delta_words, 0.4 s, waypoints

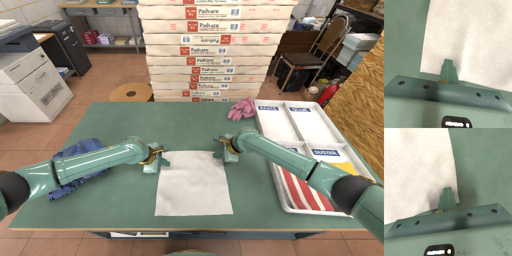R 110 616 389, -43 87 24, 0 -27 96, 0. L -111 616 344, 42 88 24, 0 26 -96, 0. Base. Head 0 48. Camera 1454, 0 74 67, 100 0 0

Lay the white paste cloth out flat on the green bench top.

R right 1 down 2 near 8 tipaway 0 L left 1 down 1 near 6 tipaway 0 B500500500 E500500
